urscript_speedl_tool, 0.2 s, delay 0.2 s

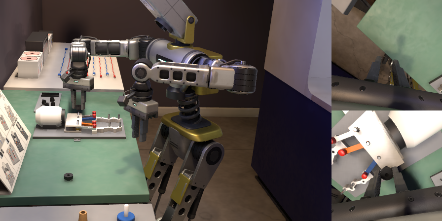R -307 569 1612, 0 100 0, -98 0 22, 27. L -46 515 1222, 0 100 0, -66 0 75, 26. Base. Camera 1547, 2 33 94, 100 -7 0

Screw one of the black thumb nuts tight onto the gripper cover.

speedl(in_tool([0.001, 0.000, 0.009, 0.00, 0.00, -0.58]), a=5) # right
rq_move(221) # right
speedl(in_tool([0.000, 0.000, 0.000, 0.00, 0.00, 0.00]), a=5) # left
rq_move(195) # left
set_base([0.000, 0.000, 0.00])
